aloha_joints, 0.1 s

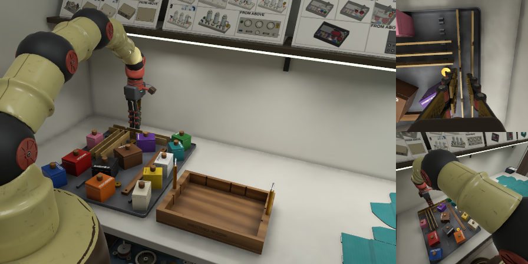R joints -38 61 10 48 0 60 -78, 663 504 946, 0 0 -100, 90 44 0, 18. Torso joints 330. Base. Camera -55 -549 1545, 65 61 -45, 71 -70 6
[-0.672, 1.068, 0.183, 0.841, 0.001, 1.040, -1.356, 0.14, 0.330, 0.000, 0.000, 0.000]

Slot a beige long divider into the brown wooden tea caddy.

[-0.671, 1.074, 0.187, 0.841, 0.001, 1.030, -1.356, 0.14, 0.330, 0.000, 0.000, 0.000]
